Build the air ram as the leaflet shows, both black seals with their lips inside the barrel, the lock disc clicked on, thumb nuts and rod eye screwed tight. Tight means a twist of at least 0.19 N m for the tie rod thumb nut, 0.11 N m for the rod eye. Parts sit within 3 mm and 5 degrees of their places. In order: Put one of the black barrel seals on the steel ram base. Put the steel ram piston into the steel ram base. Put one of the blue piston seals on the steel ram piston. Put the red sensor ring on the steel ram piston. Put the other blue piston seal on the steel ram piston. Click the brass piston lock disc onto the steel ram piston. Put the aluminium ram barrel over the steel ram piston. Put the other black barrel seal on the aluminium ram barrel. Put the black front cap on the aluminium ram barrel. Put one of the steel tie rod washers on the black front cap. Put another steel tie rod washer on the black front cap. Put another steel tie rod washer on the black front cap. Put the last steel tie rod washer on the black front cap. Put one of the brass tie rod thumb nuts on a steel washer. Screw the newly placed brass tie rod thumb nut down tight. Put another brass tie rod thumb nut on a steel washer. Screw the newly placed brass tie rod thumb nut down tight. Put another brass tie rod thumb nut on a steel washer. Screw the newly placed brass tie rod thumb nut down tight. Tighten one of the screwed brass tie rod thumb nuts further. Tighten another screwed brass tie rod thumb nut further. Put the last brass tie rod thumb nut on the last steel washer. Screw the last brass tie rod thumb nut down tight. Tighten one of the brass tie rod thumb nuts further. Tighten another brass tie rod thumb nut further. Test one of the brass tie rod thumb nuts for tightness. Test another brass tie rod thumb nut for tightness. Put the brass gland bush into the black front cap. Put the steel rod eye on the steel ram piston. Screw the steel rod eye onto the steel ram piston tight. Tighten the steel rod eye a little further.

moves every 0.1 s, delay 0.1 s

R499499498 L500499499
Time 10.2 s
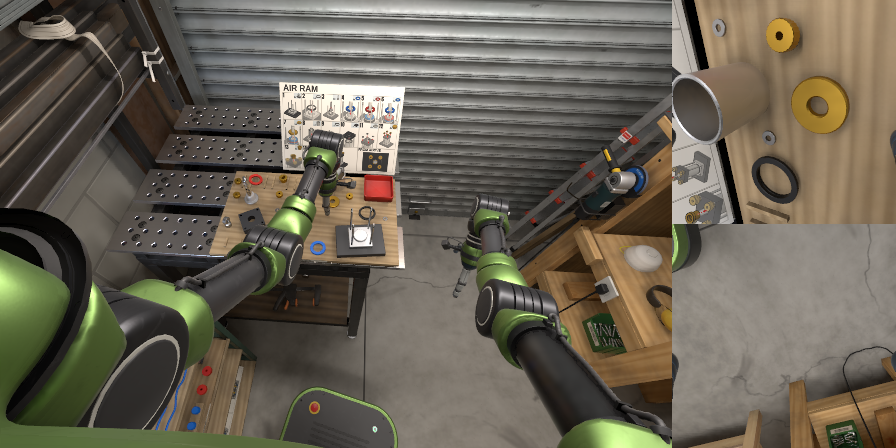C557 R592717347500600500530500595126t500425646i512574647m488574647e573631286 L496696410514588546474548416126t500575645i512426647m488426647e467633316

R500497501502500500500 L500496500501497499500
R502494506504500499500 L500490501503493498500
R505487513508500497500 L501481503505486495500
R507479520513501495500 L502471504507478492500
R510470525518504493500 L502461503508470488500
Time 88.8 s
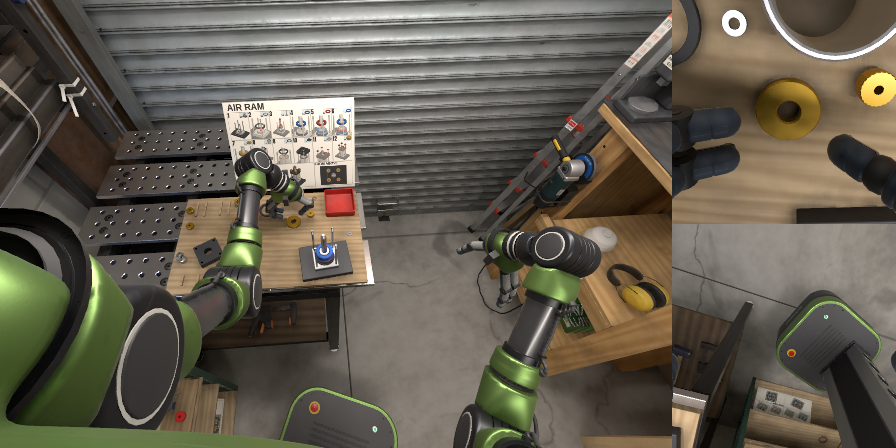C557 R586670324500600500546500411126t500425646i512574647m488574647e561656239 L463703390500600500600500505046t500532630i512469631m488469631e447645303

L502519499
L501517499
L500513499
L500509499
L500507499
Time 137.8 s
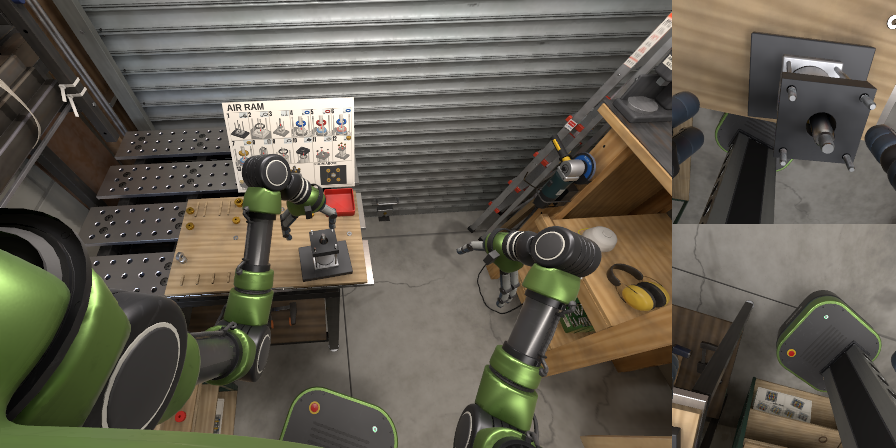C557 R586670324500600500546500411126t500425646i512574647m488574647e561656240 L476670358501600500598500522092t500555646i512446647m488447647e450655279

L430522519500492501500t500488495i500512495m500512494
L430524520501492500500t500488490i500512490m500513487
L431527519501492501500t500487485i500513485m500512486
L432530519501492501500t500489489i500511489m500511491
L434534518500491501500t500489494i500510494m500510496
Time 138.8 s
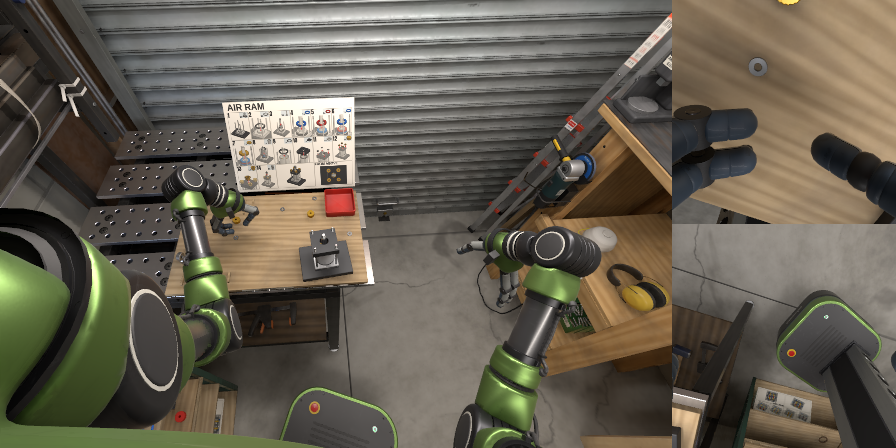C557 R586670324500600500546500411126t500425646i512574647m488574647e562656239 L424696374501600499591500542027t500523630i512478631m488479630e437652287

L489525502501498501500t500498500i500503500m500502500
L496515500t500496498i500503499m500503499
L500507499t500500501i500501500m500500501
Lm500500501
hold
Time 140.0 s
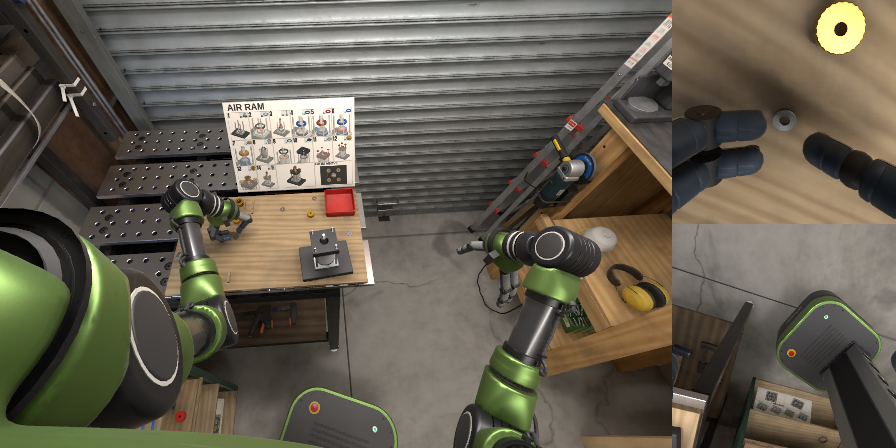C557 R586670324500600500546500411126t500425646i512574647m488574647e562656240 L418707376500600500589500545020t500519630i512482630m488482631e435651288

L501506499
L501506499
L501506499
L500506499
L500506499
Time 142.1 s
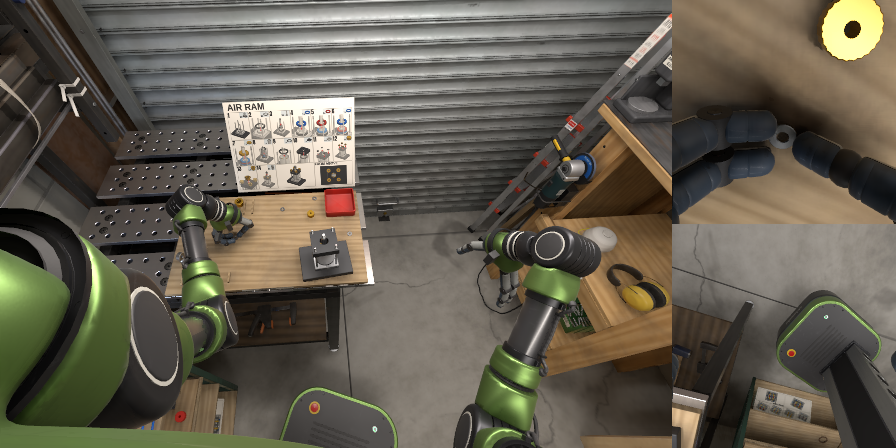C557 R586670324500600500546500411126t500425646i512574647m488574647e562656239 L418712376500600500589500545005t500512629i512489630m488490631e436651288

Lt500497500i500502500m500505500
Lt500499500i500501500m500502500
L501501499t500498499i500502499m500501499
Lt500497498i500503498m500501498
Lt500498498i500502498
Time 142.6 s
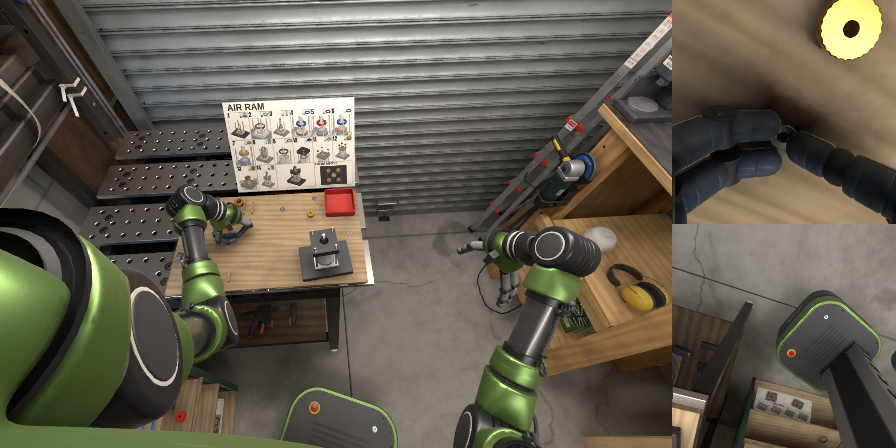C557 R586670324500600500546500411126t500425646i512574647m488574647e562656240 L418712376500600500589500545002t500510629i512489631m488492631e436651288

L500500499i500503498
Lt500498499m500502499
Lt500497499
Lt500498499
hold
L500499499
L500498499
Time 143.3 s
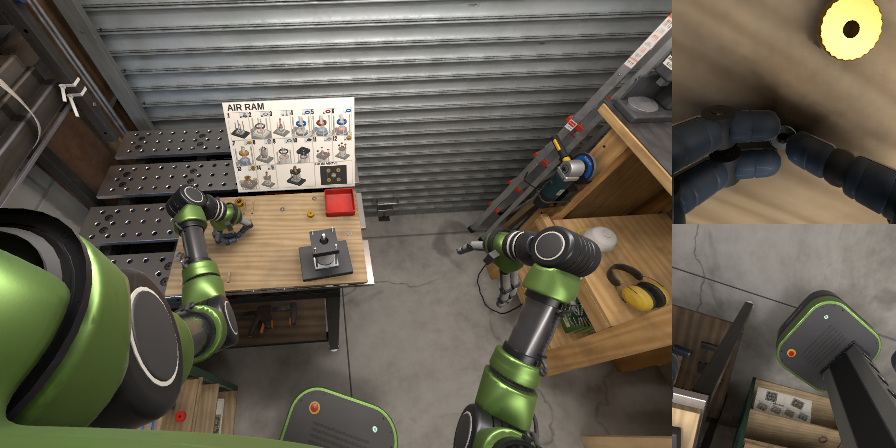C557 R586670324500600500546500411126t500425646i512574647m488574647e562656240 L418712376500600500589500545002t500510629i512489631m488492630e435651288

L500495499
L501488499i500502499
L502479498
L511467496
L523456493
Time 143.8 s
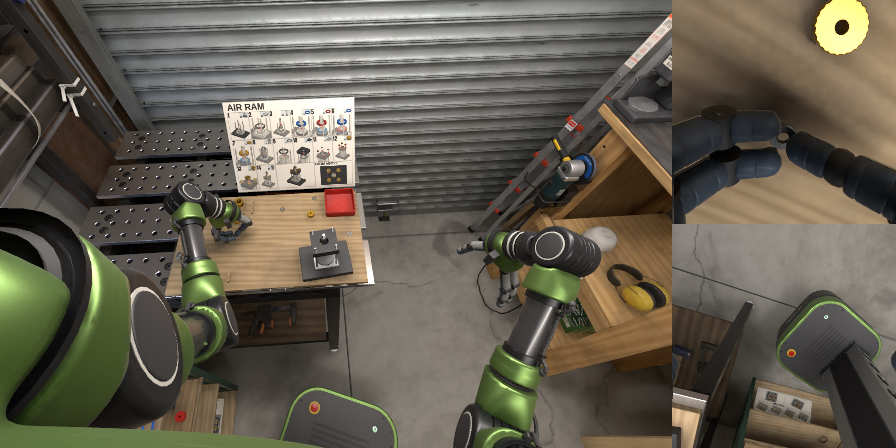C557 R586670324500600500546500411126t500425646i512574647m488574647e562656239 L419706375500600500589500545002t500510629i512489631m488492630e436652287

L537452490
L549452486
L558456484i500503499
L564460483t500497499
L567465482m500502499
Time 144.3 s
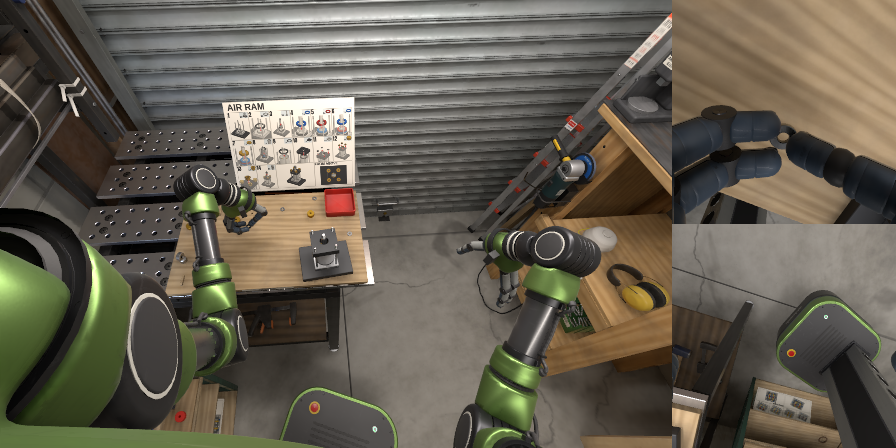C557 R586670324500600500546500411126t500425646i512574647m488574647e561656240 L440687370499600500589500545002t500510629i512490631m488492630e443654281

L568469482
L569473482t500497498
L569476482
L564482483
L556487485
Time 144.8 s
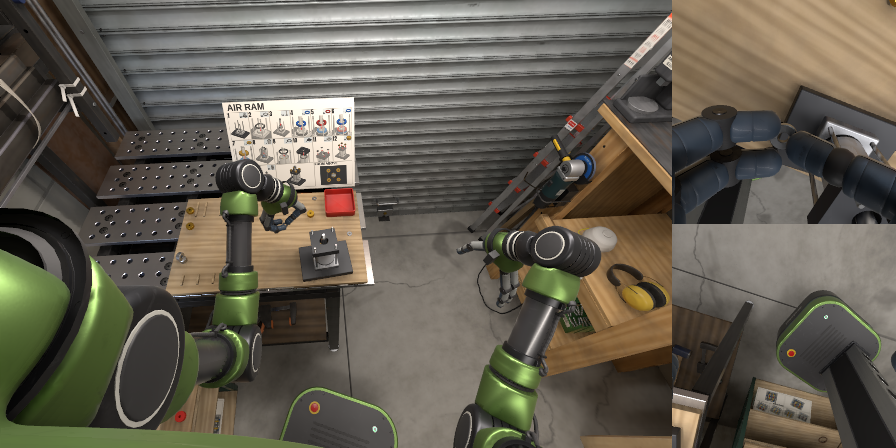C557 R586670324500600500546500411126t500425646i512574647m488574647e561656240 L466676364499600500589501545002t500510629i512490631m488492630e448655277

L543493488
L530499491t500498499i500502499m500501499
L517503494
hold
hold
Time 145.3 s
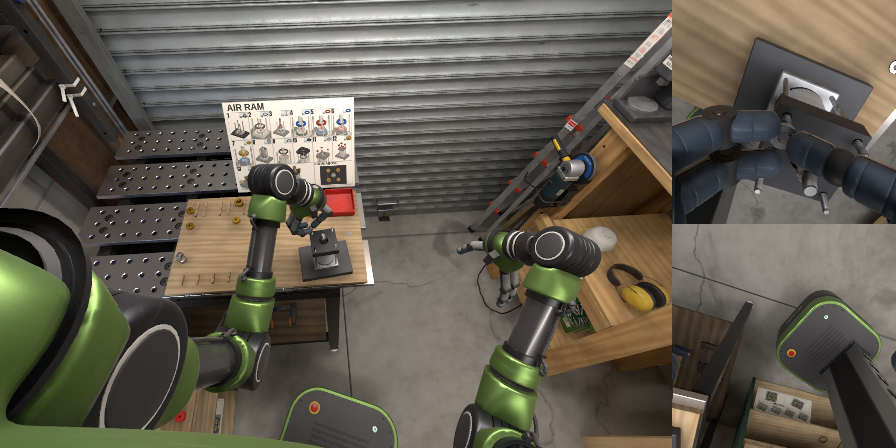C557 R586670324500600500546500411126t500425646i512574647m488574647e561656240 L482674360500600500589500545002t500510629i512490631m488492630e452656275

hold
hold
L500500499
L500502500
L500504500
L500506499500499500500
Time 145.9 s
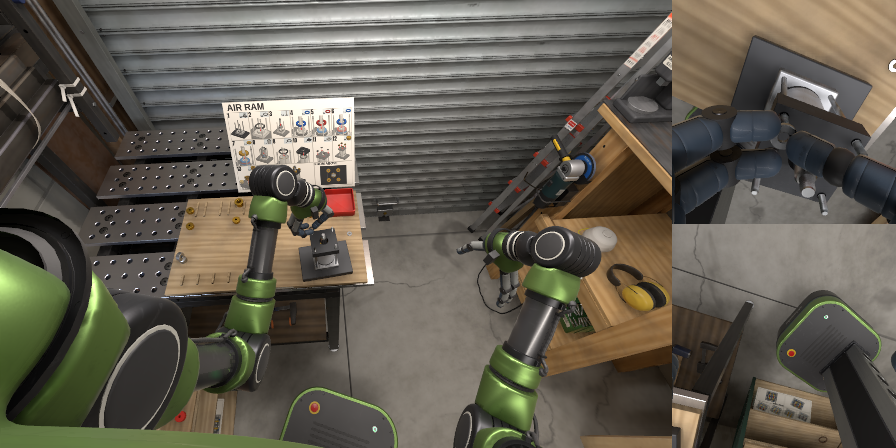C557 R586670324500600500546500411126t500425646i512574647m488574647e561656240 L482675360500600500589500545002t500510629i512490631m488492630e452656275

L500505499
L500505499
hold
L499502499
hold
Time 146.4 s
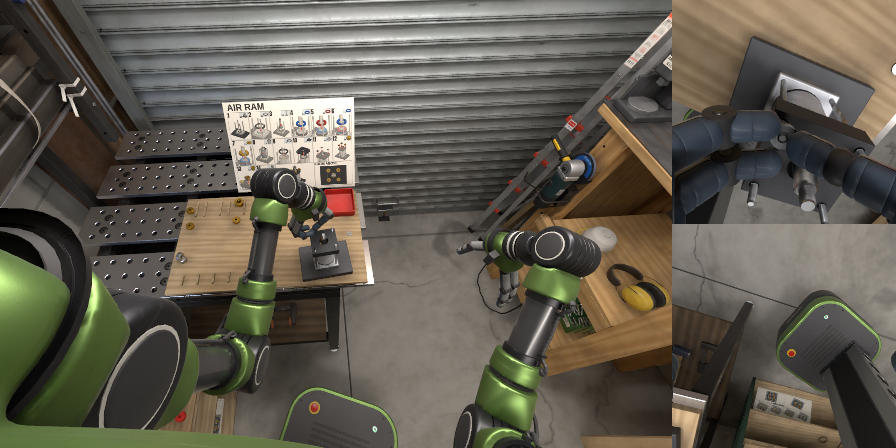C557 R586670324500600500546500411126t500425646i512574647m488574647e561656240 L482677360500600500589500546002t500510629i512490631m488492630e452656274

hold
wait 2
Lt500499500i500501500m500501500
Lt500501500i500499500m500499500
Lt500503500i500497500m500497500
Lt500504500i500496500m500496500
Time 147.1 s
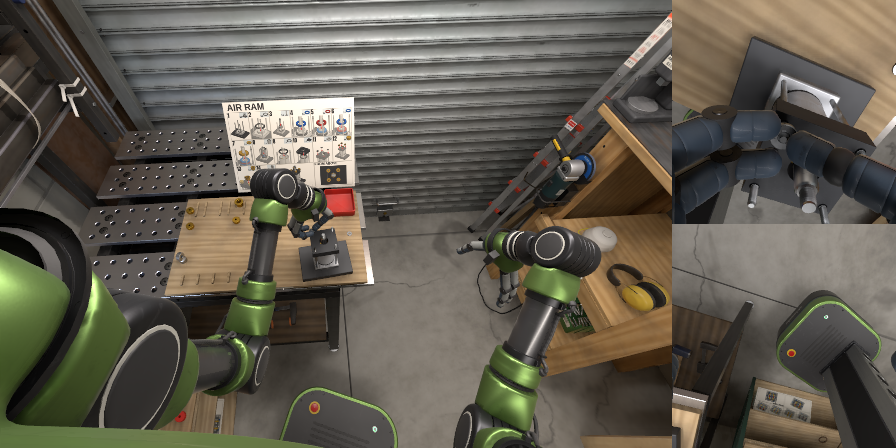C557 R586670324500600500546500411126t500425646i512574647m488574647e561656240 L482678360500600500589500546003t500510630i512489631m488492630e452656274

Li500498500m500496500
Lt500502500
hold
Lm500499501
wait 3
L499495501t500505500i500495500m500495500
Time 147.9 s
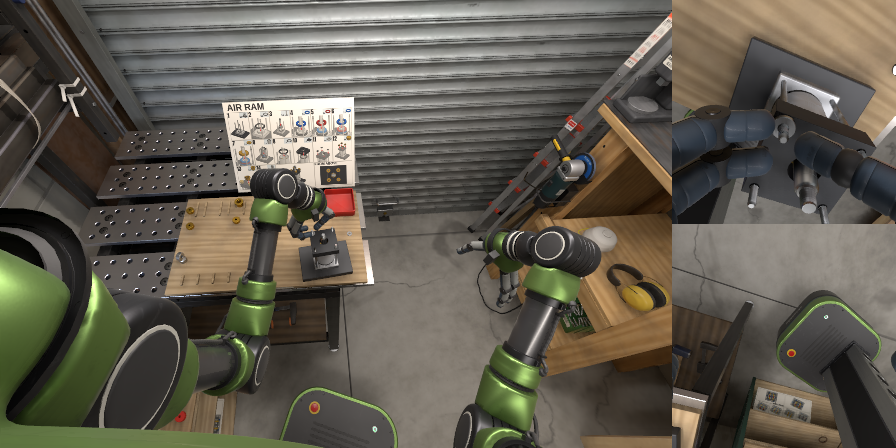C557 R586670324500600500546500411126t500425646i512574647m488574647e561656240 L482678360500600500589500546010t500514630i512487631m488487631e452656274

L496491505
L489493516
L480500528
L470510544
L462519555
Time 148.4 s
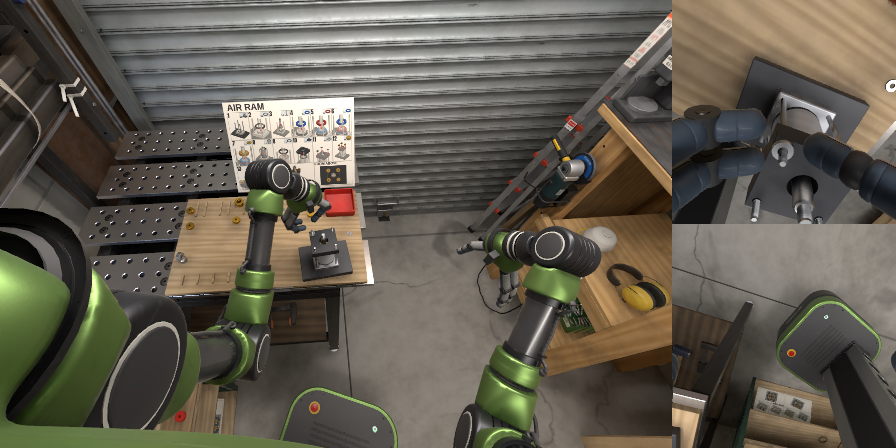C557 R586670324500600500546500411126t500425646i512574647m488574647e561656240 L476677369500600500589500546020t500519630i512482631m488482631e451654282

L458527561
L457532562
L459538560
L462542555
L469544543
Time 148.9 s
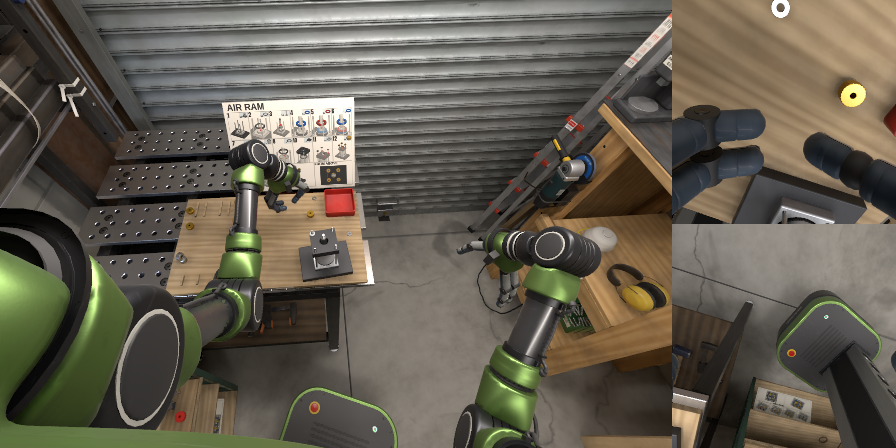C557 R586670324500600500546500411126t500425646i512574647m488574647e561656239 L461690392500600499589500546020t500519630i512482631m488482631e448648297

L477542531
L487535518
L494526509
L498515502
L500506499
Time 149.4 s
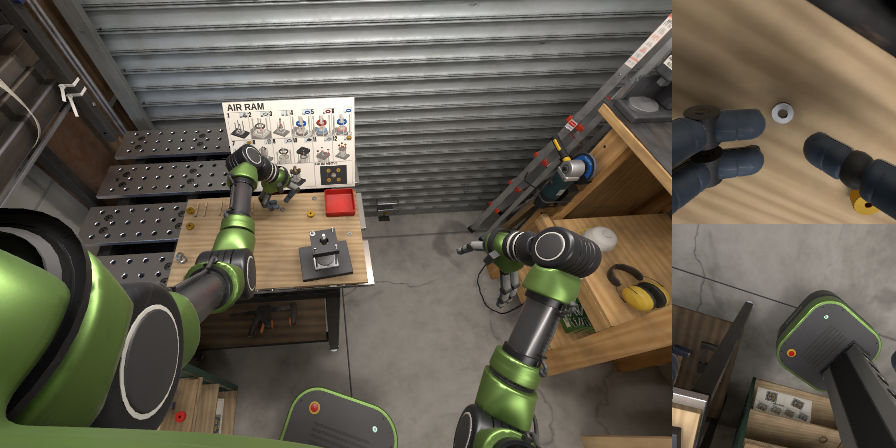C557 R586670323500600500546500411126t500425646i512574647m488574647e561656239 L453705404500600499589500546020t500519630i512482631m488482631e444641310

hold
hold
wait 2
L500500499
L500502499
L500504499
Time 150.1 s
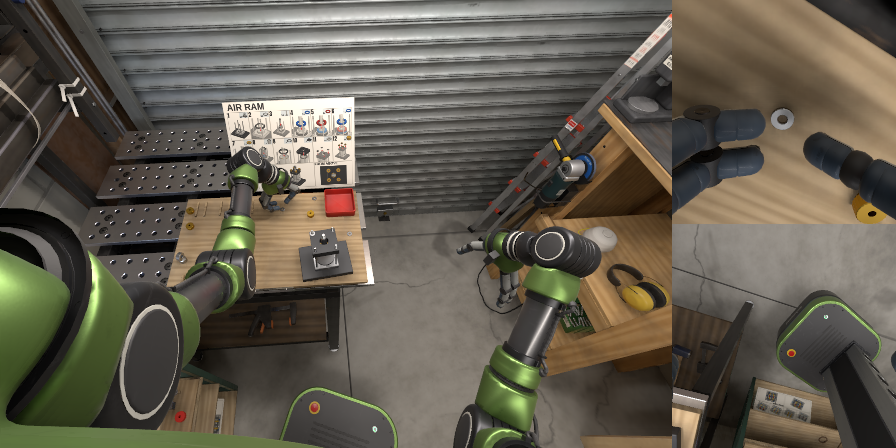C557 R586670323500600500546500411126t500425646i512574647m488574647e561656239 L453706404500600500589500546020t500519630i512482631m488482631e444641310

L501505499501501500500
L501505499
L501505499
L500506498
L500506498
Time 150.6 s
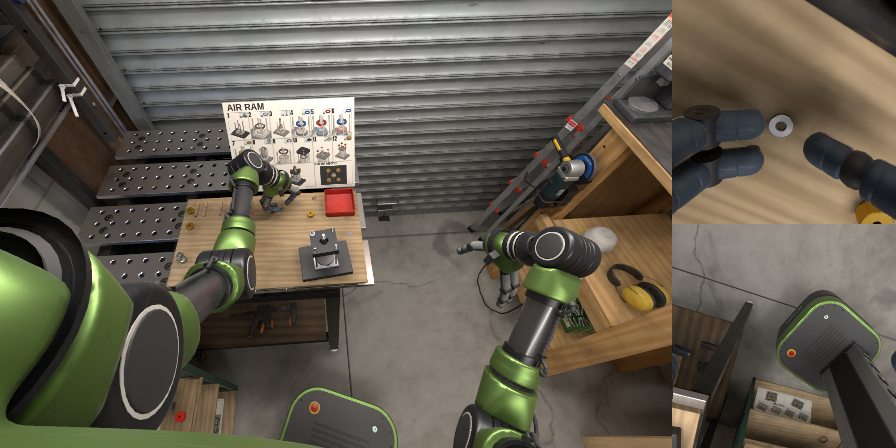C557 R586670323500600500546500411126t500425646i512574647m488574647e561656239 L453709404500600500589500545020t500519630i512482631m488482631e444641310

L500506499
L500506499
L500505499
L500505499
L500504499
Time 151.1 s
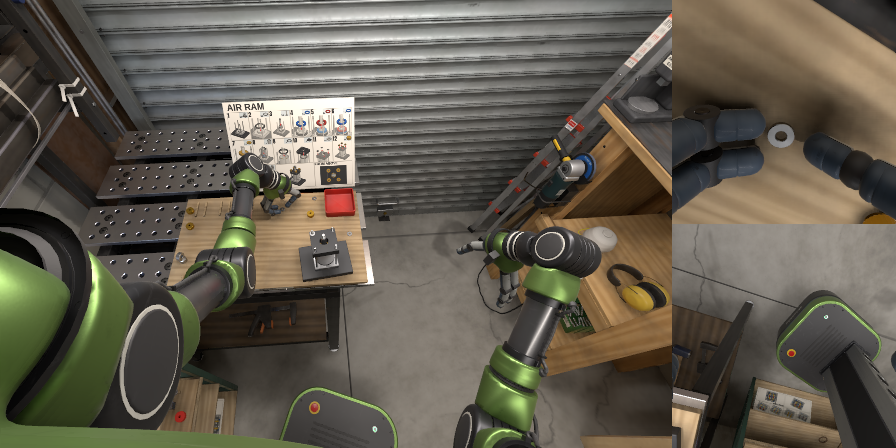C557 R586670323500600500546500411126t500425646i512574647m488574647e561656239 L453712404500600500589500545020t500519630i512482631m488482631e444640311

L500504499
L500499499
hold
hold
Lt500501501
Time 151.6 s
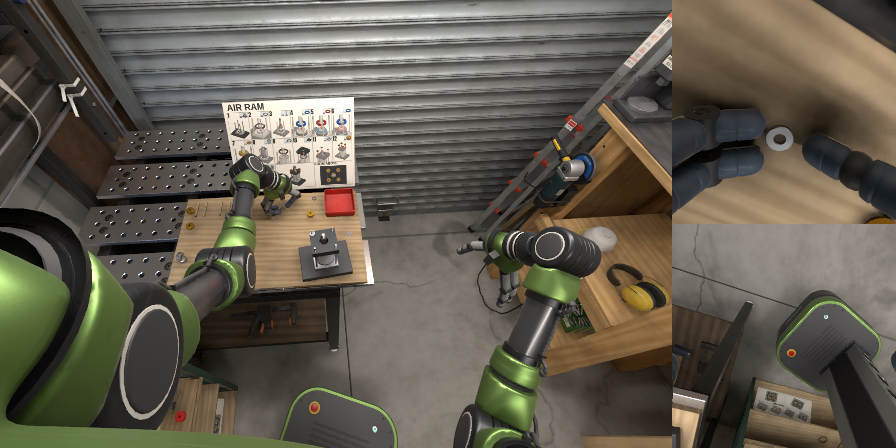C557 R586670324500600500546500411126t500425646i512574647m488574647e561656240 L453712404500600501589500545020t500519629i512482631m488482631e444640311

L500499498
hold
Lt500496501i500505500m500505500
L500499498t500495500
L500500497t500495500i500505500m500505500
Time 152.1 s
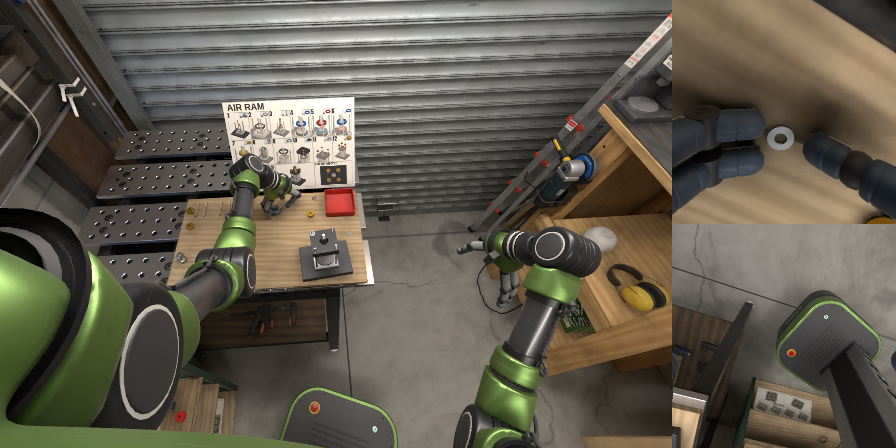C557 R586670324500600500546500411126t500425646i512574647m488574647e561656239 L453712404500600501589500545018t500518630i512483631m488483631e444640311

Lt500495500i500506500m500505500
Lt500495500i500506500m500505500
Lt500495500i500506500m500505500
Lt500495500i500506500m500505500
Lt500499500i500501499m500501499
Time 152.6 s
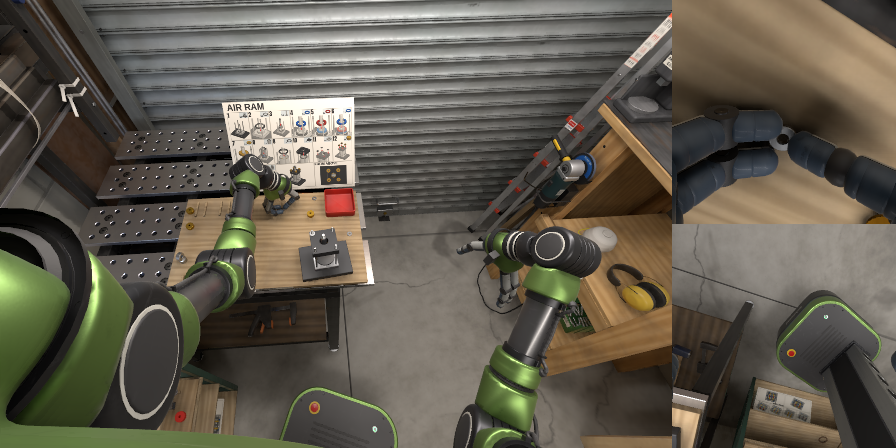C557 R586670324500600500546500411126t500425646i512574647m488574647e561656239 L453712404500600501589500545002t500510629i512491632m488491631e444640310

Lt500498498i500503497m500502497
Lt500497497m500503497
hold
hold
L500497499
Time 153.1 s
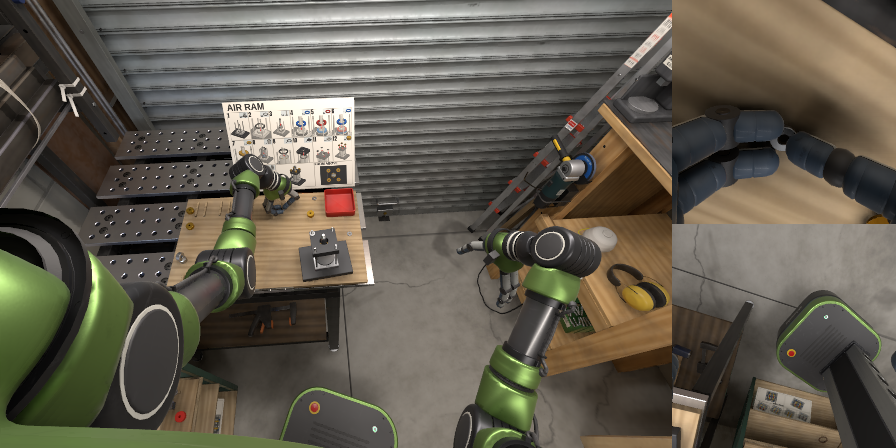C557 R586670324500600500546500411126t500425646i512574647m488574647e561656239 L453712404500600501589500545002t500510629i512491631m488491631e444640310

L500493499
L500483498
L502473494500501500500
L508461485500503500500
L515452473500505500500
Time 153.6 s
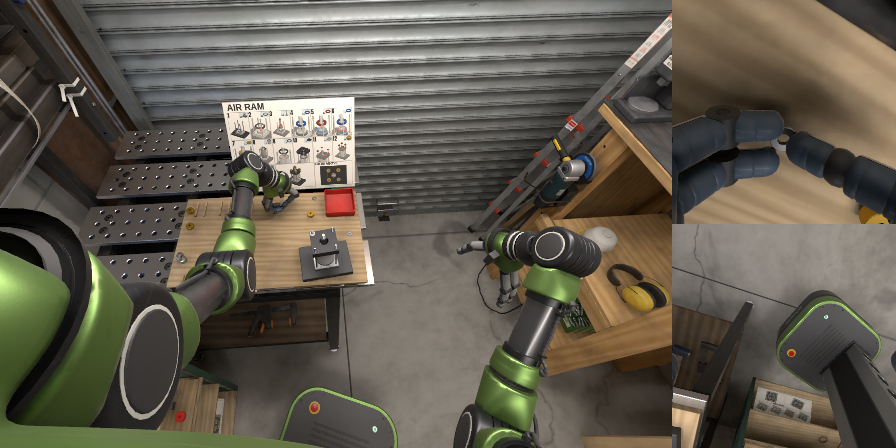C557 R586670323500600500546500411126t500425646i512574647m488574647e561656239 L453708403500600501589500545002t500510629i512491631m488491631e444641309

L522448460500506500500
L526450450499507500500
L530455443499508500500
L532459440499508500500
L534464437499508500500
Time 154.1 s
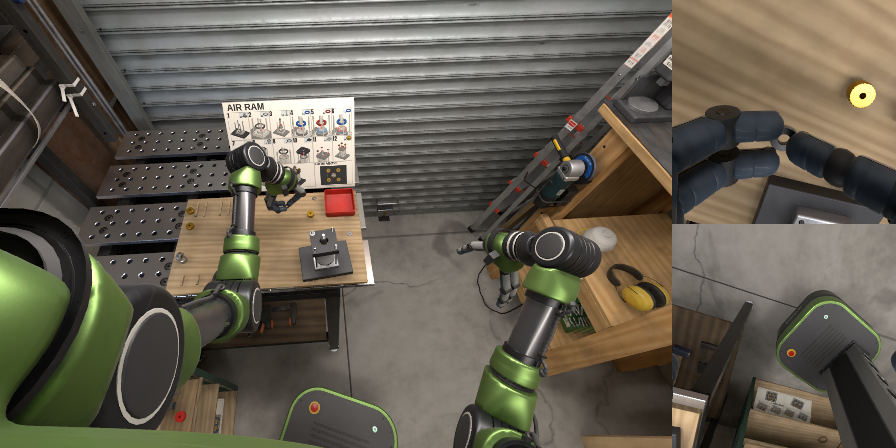C557 R586670323500600500546500411126t500425646i512574647m488574647e561656239 L462688387500600501593500537002t500510629i512491631m488491631e447649295

L534468436498508500500
L535473435498508499500
L534478436498508499500
L531485441499507500500
L526493450499505500500
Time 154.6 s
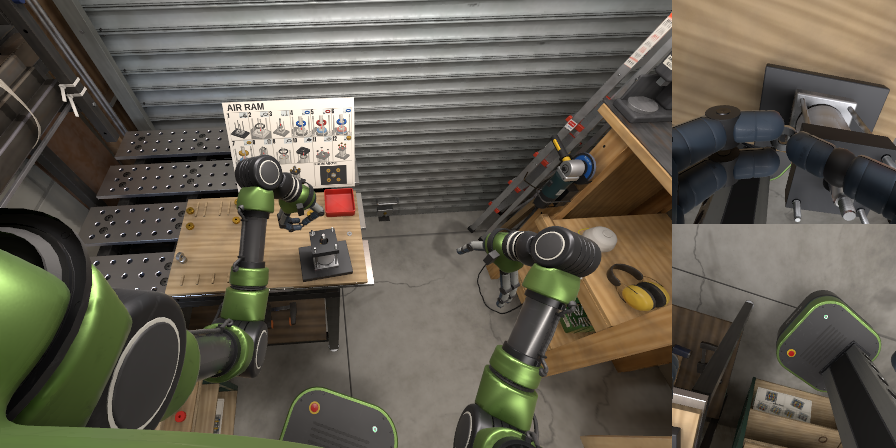C557 R586670324500600500546500411126t500425646i512574647m488574647e561656240 L476674360500600501597500525002t500510629i512491631m488491631e451655278

L519501464
L512507477499502499500
L506507489
hold
hold
